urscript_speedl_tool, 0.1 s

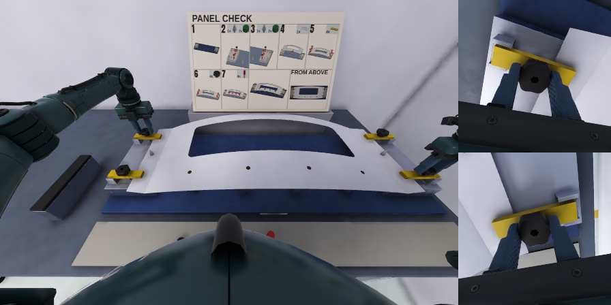R 642 394 307, 1 100 -1, 100 -1 -3, 35. L -348 392 509, 0 100 0, 100 0 10, 35. Base. Head 0 46. Camera 495, 0 72 70, 100 0 0

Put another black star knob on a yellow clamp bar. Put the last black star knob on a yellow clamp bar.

speedl(in_tool([0.000, 0.000, 0.000, 0.00, -0.03, 0.05]), a=5) # right
rq_move(255) # right
speedl(in_tool([0.000, 0.000, 0.000, 0.00, 0.00, 0.00]), a=5) # left
rq_move(255) # left
set_base([0.000, 0.000, 0.00])
set_head([0.00, 0.00])
